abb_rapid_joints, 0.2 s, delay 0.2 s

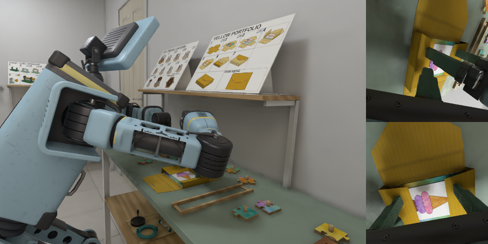R joints 107 39 -73 113 -100 100 -109, 474 -159 30, 0 1 -100, 1 -100 -1, 100. L joints 115 21 -89 109 83 -53 88, 439 -92 45, 0 -61 -79, 0 -79 61, 0. Torso joints 306. Base. Camera -9 -869 355, 52 84 -15, 85 -53 3
T_ROB_R: MoveAbsJ [106.7,38.7,-73.4,112.7,-100.0,100.0,-109.1], vmax, fine, tool0;
T_ROB_R: g_MoveTo 99.6;
T_ROB_L: MoveAbsJ [114.6,20.8,-89.0,108.9,82.9,-52.7,87.5], vmax, fine, tool0;
T_ROB_L: g_MoveTo 0.0;
Set_torso [305.8];
Set_base [0.0,0.0,0.0];

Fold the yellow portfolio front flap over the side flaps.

T_ROB_R: MoveAbsJ [107.3,38.7,-74.9,112.5,-100.0,99.0,-109.1], vmax, fine, tool0;
T_ROB_R: g_MoveTo 99.7;
T_ROB_L: MoveAbsJ [119.6,19.2,-91.0,118.6,79.9,-59.2,101.2], vmax, fine, tool0;
T_ROB_L: g_MoveTo 0.1;
Set_torso [304.0];
Set_base [-0.1,0.1,0.0];
